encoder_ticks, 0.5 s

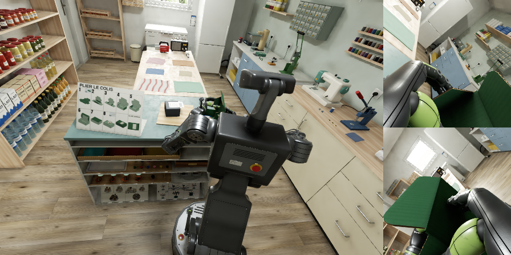R joints 64 27 -97 114 145 55 9, 474 102 1035, 29 96 0, 96 -29 0, 96, tips 15 -10 123, 21 106 124, 4 107 125, -13 107 122, -28 104 102. L joints 18 29 -18 103 31 -19 93, 600 154 1034, 52 -86 0, -86 -52 0, 79, tips 14 24 116, 21 -71 125, 4 -70 125, -17 -142 101, -37 -122 87. Torso joints 440. Base. Camera -583 192 1701, 77 7 -63, 19 -97 12
2774,2353,940,3345,3698,2671,2151,96,15,-10,123,21,106,124,4,107,125,-13,107,122,-28,104,102,2254,2376,1844,3218,2399,1829,3107,79,14,24,116,21,-71,125,4,-70,125,-17,-142,101,-37,-122,87,440,0,0,2048

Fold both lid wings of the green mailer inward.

2774,2353,940,3344,3698,2669,2151,96,16,-7,123,20,105,124,4,106,126,-13,106,121,-29,104,103,2253,2375,1844,3219,2399,1828,3107,81,15,24,116,21,-71,125,5,-73,126,-17,-141,101,-37,-121,87,440,0,0,2048
